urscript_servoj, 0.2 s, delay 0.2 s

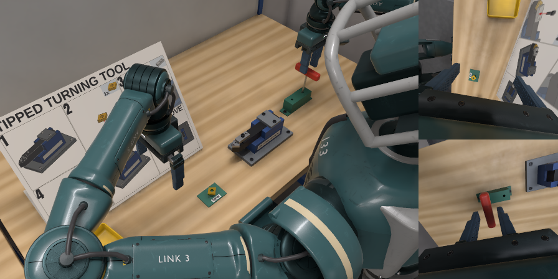R joints 119 68 -107 115 -76 94 47, 392 -305 136, 0 0 -100, 1 100 0, 36. L joints 121 59 -101 120 -68 97 -30, 365 238 176, 0 0 -100, 100 -1 0, 110. Torso joints 330. Base. Camera -57 495 785, 49 -46 -74, -68 -73 1
servoj([2.0781, 1.1793, -1.8670, 2.0091, -1.3280, 1.6467, 0.8199]) # right
rq_move(172) # right
servoj([2.1154, 1.0365, -1.7541, 2.0884, -1.1880, 1.6871, -0.5286]) # left
rq_move(0) # left
set_torso([0.330])
set_base([0.000, 0.000, 0.0000])

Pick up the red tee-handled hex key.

servoj([1.9344, 1.2010, -1.9214, 2.0572, -1.4629, 1.5001, 0.8391]) # right
